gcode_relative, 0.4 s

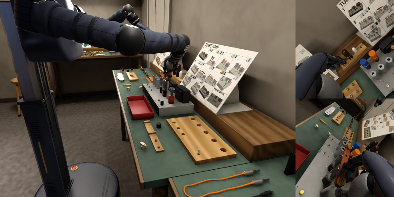R 566 30 182, -1 10 -99, -11 99 10, 31, tips 15 24 124, 24 70 125, 6 70 126, -10 40 66, -21 39 60. L 458 329 314, 0 0 -100, -100 0 0, 96, tips 15 12 123, 21 -106 124, 4 -106 125, -13 -107 122, -28 -104 102. Base. Camera 401 -915 450, 6 92 -38, 100 -6 0

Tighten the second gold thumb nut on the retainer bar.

T1 G91 G1 X-0.9 Y0.5 Z0.8 A0.6 B0.0 C12.7 S19.3
T1 M100 (thumb) 0.1 5.6 0.0
T1 M100 (index) -0.1 -7.3 -0.4
T1 M100 (middle) -0.1 -8.0 0.2
